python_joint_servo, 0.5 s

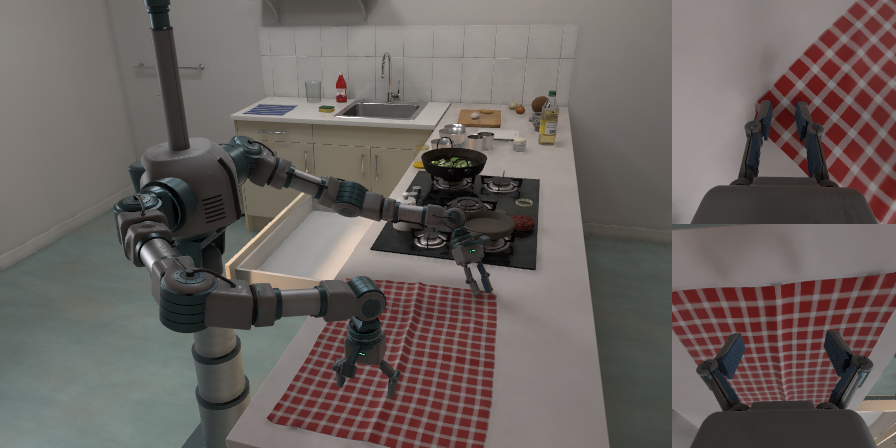R joints 87 45 -98 84 -91 79 -50, 553 -278 1010, 0 0 -100, -100 0 0, 96. L joints 57 24 -31 34 -108 61 -59, 723 300 938, 47 -45 -76, -70 -72 0, 30. Torso joints 479. Base. Camera 823 -1125 1792, -32 85 -42, 94 34 -4
right.servo_j([1.521, 0.778, -1.708, 1.459, -1.592, 1.386, -0.881])
right.gripper.move(0.096)
left.servo_j([1.003, 0.414, -0.539, 0.586, -1.878, 1.057, -1.031])
left.gripper.move(0.030)
torso.move(0.479)
base.move(0.000, 0.000, 0.000)

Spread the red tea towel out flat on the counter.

right.servo_j([1.521, 0.777, -1.708, 1.457, -1.592, 1.387, -0.882])
left.servo_j([1.008, 0.398, -0.539, 0.539, -1.871, 1.037, -1.067])
